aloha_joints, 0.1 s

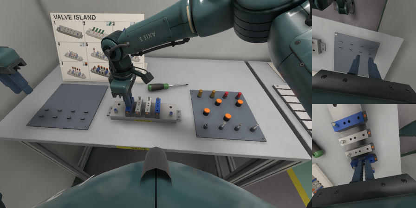R joints 114 -12 -124 72 -52 64 166, 446 102 65, -1 1 -100, -99 15 1, 8. L joints 104 76 -91 102 -84 101 -158, 415 410 155, 0 0 -100, 7 100 0, 24. Torso joints 358. Base. Head 0 48. Camera 108 0 428, 67 0 -74, 0 -100 0
[1.818, 1.322, -1.589, 1.775, -1.463, 1.771, -2.750, 0.22, 1.992, -0.203, -2.160, 1.265, -0.900, 1.123, 2.902, 0.07, 0.358, 0.000, 0.000, 0.000, 0.000, 0.838]

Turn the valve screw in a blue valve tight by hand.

[1.818, 1.321, -1.589, 1.774, -1.463, 1.771, -2.750, 0.22, 1.959, -0.186, -2.118, 1.261, -0.957, 1.154, 2.614, 0.16, 0.358, 0.000, 0.000, 0.000, 0.000, 0.838]
